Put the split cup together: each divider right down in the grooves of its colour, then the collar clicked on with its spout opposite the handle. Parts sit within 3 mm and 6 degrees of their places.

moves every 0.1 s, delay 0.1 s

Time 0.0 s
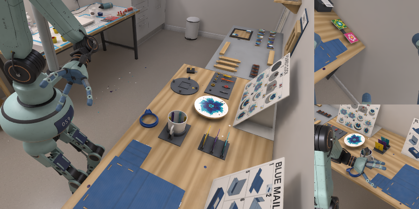C541 R425600375492529405401487504142t500418647i571541647m429541647e378511430

hold
B501501500
B504505500
B508509500
B512514500
B517518500
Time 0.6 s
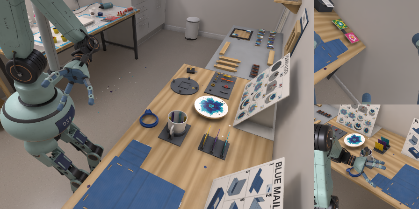C541 R426600376492529405401487504142t500418647i571541647m429541647e380511431

B520522500
B523526500
B525529500
B528531500
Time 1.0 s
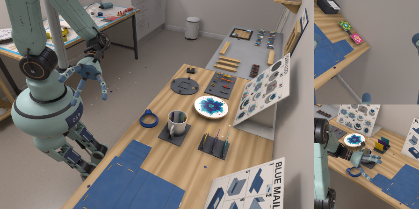C541 R437600383492529405401487504142t500418647i571541647m429541647e391511439

B530533500
B531535500
B532536500
B532536500
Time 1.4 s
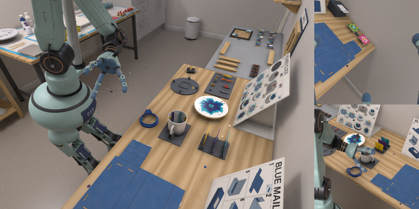C541 R451600393492529405401487504142t500418647i571541647m429541647e407511450

B532536500
B533536500
B531535500
B529533500
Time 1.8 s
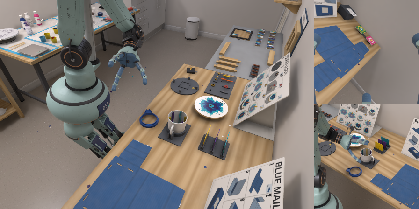C541 R471600407492529405401487504142t500418647i571541647m429541647e425511462

B527530500
B524527500
B522525500
B519521500
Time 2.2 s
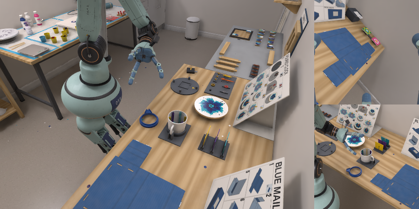C541 R486600418492529405401487504142t500418647i571541647m429541647e440511473

B515517500
B511513500
B507508500
B504504500
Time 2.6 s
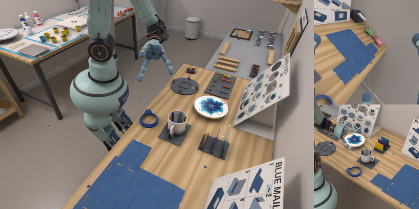C541 R495600424492529405401487504142t500418647i571541647m429541647e448511479

hold
hold
hold
hold
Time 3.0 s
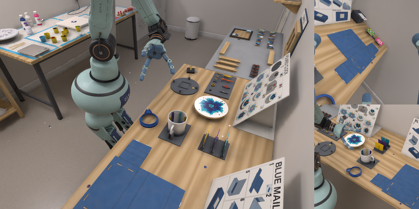C541 R496600425492529405401487504142t500418647i571541647m429541647e449511480

hold
R511506495502502499500t500509500i492496500m508496500
R523513490504504498500t500512500i490494500m510494500
R537520485507506496500t500511500i490494500m510494500
